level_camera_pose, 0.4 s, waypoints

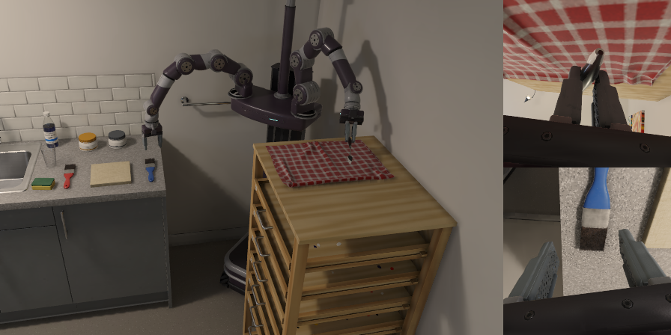R -458 1189 2112, -4 100 6, -88 -1 -47, 68. L 458 886 1705, -8 71 -70, 99 -1 -12, 16. Camera 1334, 3 52 85, 100 -5 0
R386797778496600506412499453068 L614722676492571430599499488016

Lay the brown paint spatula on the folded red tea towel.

R386797778496600507412499453068 L615729677492572431599500488014
